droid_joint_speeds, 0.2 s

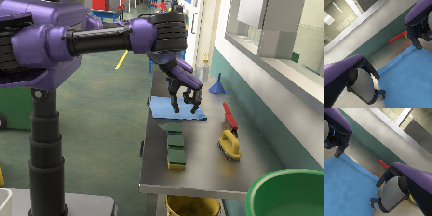R joints 108 7 -106 108 58 -79 104, 683 96 908, 4 0 -100, 100 7 4, 32, tips 26 41 217, 27 123 220, 11 76 130, -17 70 116, -37 68 105. L joints 80 65 -78 133 47 -81 74, 666 361 908, 4 0 -100, -100 -7 -4, 32, tips 26 -41 218, 26 -123 220, 11 -76 130, -18 -70 116, -38 -68 104. Torso joints 400. Camera 522 -1350 1462, 3 93 -36, 100 0 9

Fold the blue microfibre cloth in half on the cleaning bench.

[-0.07, 0.11, -0.07, 0.09, -0.17, 0.22, -0.20, 0.81, 0.000, 0.000, 0.000, 0.000, 0.000, 0.000, 0.000, 0.000, 0.000, 0.000, 0.000, 0.000, 0.000, 0.000, 0.000, -0.09, -0.13, -0.04, 0.01, -0.19, -0.25, 0.37, 0.81, 0.000, 0.000, 0.000, 0.000, 0.000, 0.000, 0.000, 0.000, 0.000, 0.000, 0.000, 0.000, 0.000, 0.000, 0.000, 0.000]
